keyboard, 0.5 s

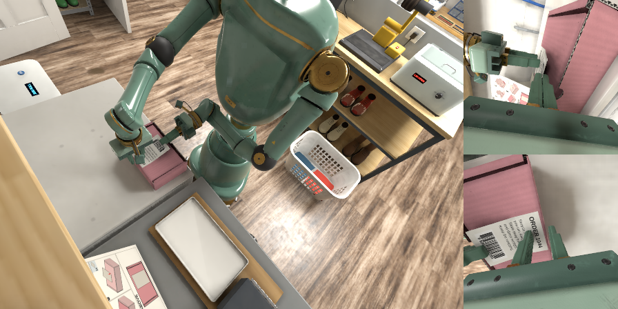R -173 703 361, 0 100 0, -74 0 -67, 28. L -96 699 435, -72 21 -67, 15 98 14, 0. Base. Camera 785, 19 85 50, 98 -22 0

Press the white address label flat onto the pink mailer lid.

L> r6 s2 z16
